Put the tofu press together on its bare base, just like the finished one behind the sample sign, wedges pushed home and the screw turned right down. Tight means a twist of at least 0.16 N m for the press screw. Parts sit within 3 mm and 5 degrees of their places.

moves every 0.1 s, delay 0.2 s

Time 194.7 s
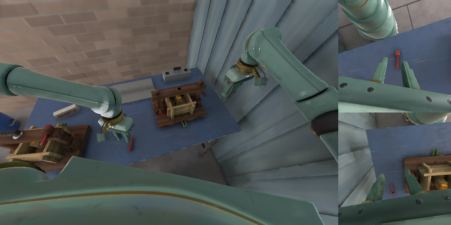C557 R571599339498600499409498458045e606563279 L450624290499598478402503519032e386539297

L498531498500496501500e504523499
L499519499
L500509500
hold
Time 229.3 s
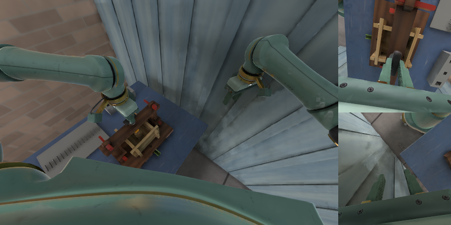C557 R568598327498600499409498458045e613562273 L462600305500600502423499564015e391536301

L499500498500556500500
L500501499501556500500
L500501499501555500500
L500500499500556500500
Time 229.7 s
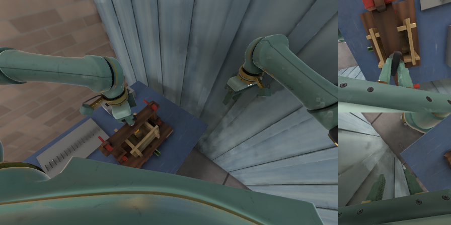C557 R568598327498600499409498458045e613562273 L462600304502600502470499596015e390539301

L499500499500556500500
L499500500501556500500
L500500500501557500500
L500500500501556500500
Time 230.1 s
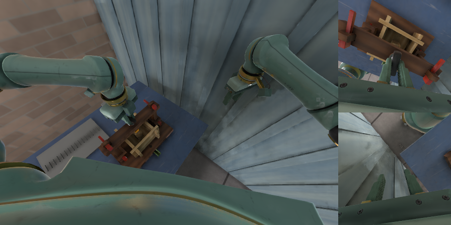C557 R568598327498600499409498458045e613562273 L462600304503600500552499585015e390543300

L500501500501556500500
L500500500501555500500
L500500500501556500500
L500500500501556500500e501514498
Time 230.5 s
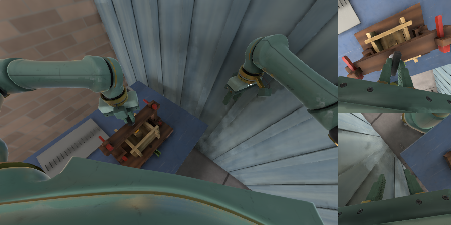C557 R568598327498600499409498458045e613562273 L463600304502600498599499515015e390546300

L500500500501556500500
L500500499500556500500
L501501500500555499500
L501501500500556499500
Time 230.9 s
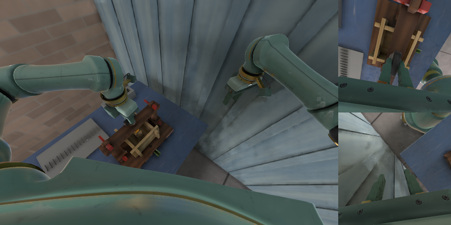C557 R568598327498600499409498458045e613562273 L463600303499600498576499434015e390551299

L500501499500556500500
L500501499500556500500
L501501499500556499500
L501501499500552499500e502516495
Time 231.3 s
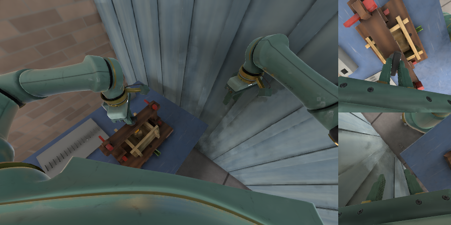C557 R568598327498600499409498458045e613562273 L462600303498600499500499400015e391556298

L501501499500532499500
L500501499500511500500
hold
hold
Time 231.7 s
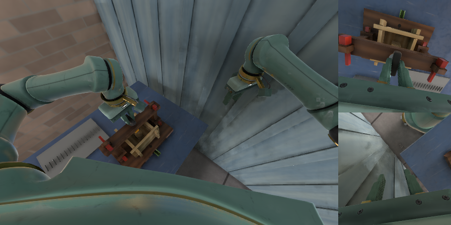C557 R568598327498600499409498458045e613562273 L462601303498600501435499424015e392561297

L500499500500500500500
hold
hold
hold
L500500499500500500540
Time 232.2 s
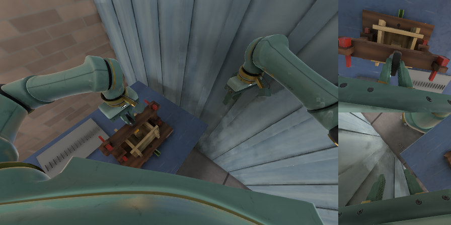C557 R568598327498600499409498458045e613562273 L462601303497600501434499425015e392561297

L500500499500500500540
L501500499500500499533
L501500499
hold
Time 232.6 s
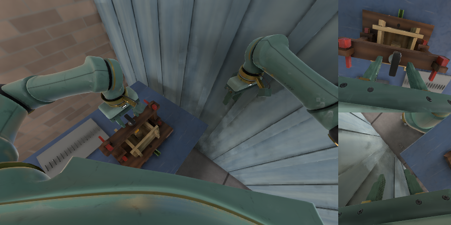C557 R568598327498600499409498458045e613562273 L462601303498600501434499425056e392561297

hold
L500500499499498500500
L500500499499479500500
L500499500500456500500
L499499500500445500500
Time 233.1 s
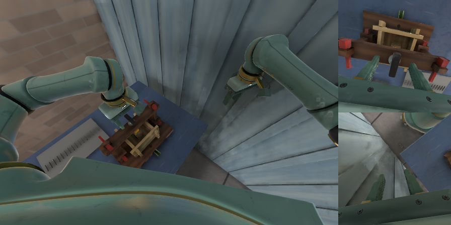C557 R568598327498600499409498458045e613562273 L462601303498600500435499424068e392561297

L499499500500442500500
L500499500500442500500
L500500500500442500500
L500500499500442500500
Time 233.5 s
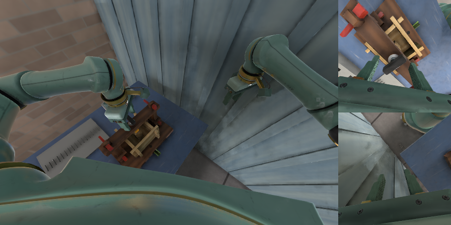C557 R568598327498600499409498458045e613562273 L463601303499600498517499401068e391554299

L500499499500442500500e499492501
L500499499500441500500
L500500500500442500500
L501499500500442500500
